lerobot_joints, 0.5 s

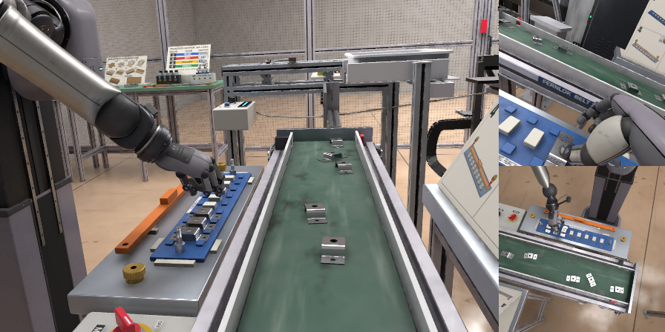R joints 146 72 -7 126 2 16 -50, 412 -214 901, 6 45 -89, 99 -12 0, 21, tips 13 16 104, 13 63 105, 6 37 61, -8 34 54. Torso joints 830. Base. Camera 609 -908 1138, -16 95 -26, 99 15 -5
{"j1.pos": 145.7, "j2.pos": 71.6, "j3.pos": -7.0, "j4.pos": 126.5, "j5.pos": 1.6, "j6.pos": 16.4, "j7.pos": -49.6, "grip.pos": 26, "thumb_x.pos": 12.9, "thumb_y.pos": 16.1, "thumb_z.pos": 104.0, "index_x.pos": 12.7, "index_y.pos": 62.8, "index_z.pos": 105.1, "middle_x.pos": 5.6, "middle_y.pos": 36.7, "middle_z.pos": 61.0, "ring_x.pos": -8.2, "ring_y.pos": 33.9, "ring_z.pos": 54.3, "t1.pos": 830.2, "forward.pos": 0.0, "left.pos": 0.0, "turn_left.pos": 0.0}

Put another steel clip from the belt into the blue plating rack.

{"j1.pos": 144.2, "j2.pos": 65.2, "j3.pos": 1.6, "j4.pos": 125.9, "j5.pos": 18.5, "j6.pos": 32.2, "j7.pos": -40.9, "grip.pos": 34, "thumb_x.pos": 12.8, "thumb_y.pos": 11.8, "thumb_z.pos": 104.6, "index_x.pos": 12.6, "index_y.pos": 66.6, "index_z.pos": 105.4, "middle_x.pos": 5.5, "middle_y.pos": 36.8, "middle_z.pos": 62.7, "ring_x.pos": -8.2, "ring_y.pos": 34.1, "ring_z.pos": 55.6, "t1.pos": 830.2, "forward.pos": 0.1, "left.pos": -0.2, "turn_left.pos": 0.0}
